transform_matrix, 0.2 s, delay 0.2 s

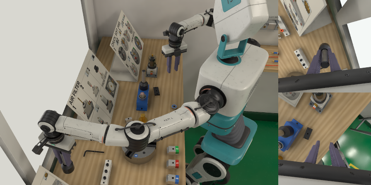R 383 -98 143, 0 0 -100, -52 -86 1, 35. L 432 671 146, 0 0 -100, 96 28 0, 23. Base. Camera -162 948 1105, 43 -57 -70, -81 -59 -1
right matrix: 0.856 -0.516 -0.003 0.383 -0.516 -0.856 -0.004 -0.098 -0.001 0.005 -1.000 0.143; gripper: 0.035
left matrix: -0.282 0.959 -0.001 0.432 0.959 0.282 0.002 0.671 0.003 -0.001 -1.000 0.146; gripper: 0.023
base: 0.000 0.000 0.000

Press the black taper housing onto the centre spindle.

right matrix: 0.856 -0.516 -0.003 0.383 -0.516 -0.856 -0.004 -0.098 0.000 0.004 -1.000 0.143
left matrix: -0.106 0.994 0.002 0.413 0.994 0.106 0.007 0.625 0.007 0.002 -1.000 0.193; gripper: 0.000
